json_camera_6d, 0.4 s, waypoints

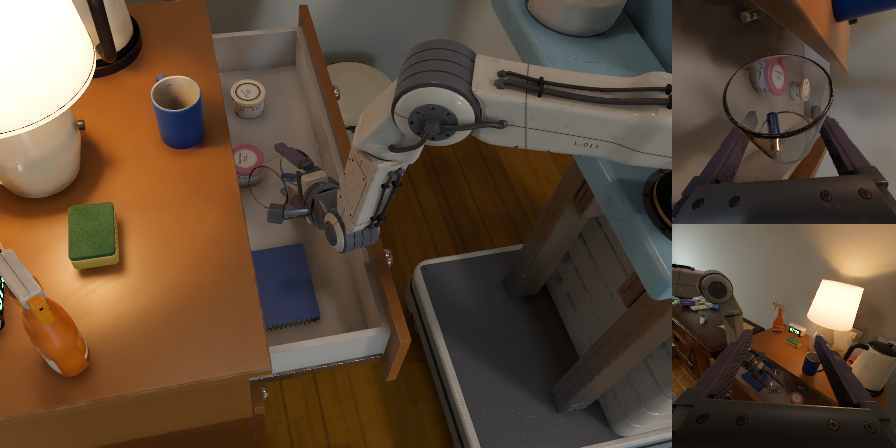R 151 -464 910, -67 63 -38, -74 -62 26, 80. L -90 -92 1144, -46 -40 79, -8 -87 -48, 74. Camera 1675, 7 -56 -82
{"right": {"position": [0.151, -0.464, 0.910], "rotation": [0.075, -0.457, -0.886, -0.736, -0.624, 0.260], "gripper": 0.080}, "left": {"position": [-0.090, -0.092, 1.144], "rotation": [-0.883, 0.291, -0.368, -0.084, -0.871, -0.485], "gripper": 0.074}}

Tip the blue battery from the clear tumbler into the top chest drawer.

{"right": {"position": [0.151, -0.464, 0.910], "rotation": [0.075, -0.458, -0.886, -0.736, -0.625, 0.260], "gripper": 0.080}, "left": {"position": [-0.097, -0.083, 1.174], "rotation": [-0.803, 0.571, -0.171, -0.381, -0.713, -0.589], "gripper": 0.064}}
